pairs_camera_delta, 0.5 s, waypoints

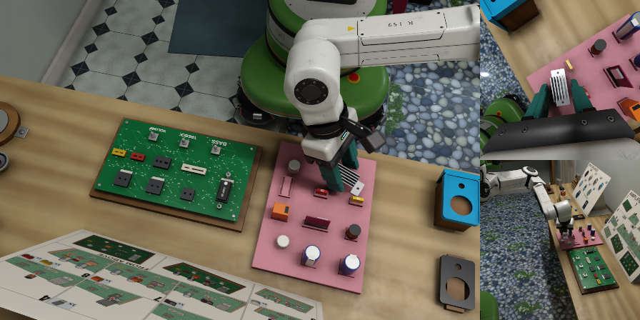R 180 23 757, 35 63 69, -57 73 -37, 42. Camera 1499, -1 -46 -89

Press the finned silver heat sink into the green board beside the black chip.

position x=+0 y=+2 z=+3 rotation rx=-0.1 ry=+0.0 rz=+0.1 grip=-42
